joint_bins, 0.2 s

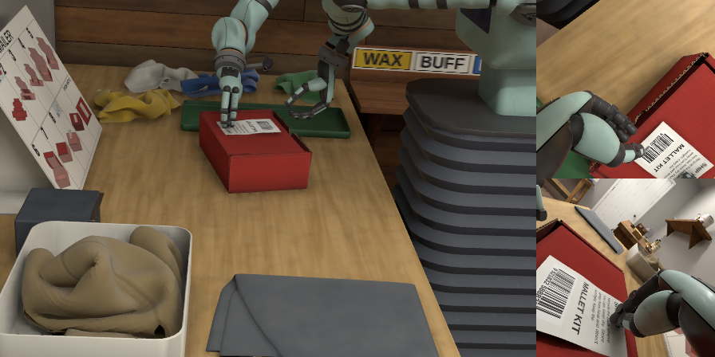R joints 88 36 -123 69 17 40 47, 522 -53 87, 3 31 -95, 10 95 31, 0, tips 11 42 102, 17 35 103, 3 42 105. L joints 93 3 -99 90 -146 95 99, 395 -81 115, 86 22 -46, 44 11 89, 12, tips 13 -27 105, 18 -51 105, 3 -52 105. Torso joints 310. Base. Camera 569 1490 645, -8 -91 -40, -100 5 7

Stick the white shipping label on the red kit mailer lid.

128 128 128 128 128 128 128 0 128 128 128 128 128 128 128 128 128 128 127 128 129 128 129 129 39 128 128 128 128 128 128 128 128 128 128 128 128 128
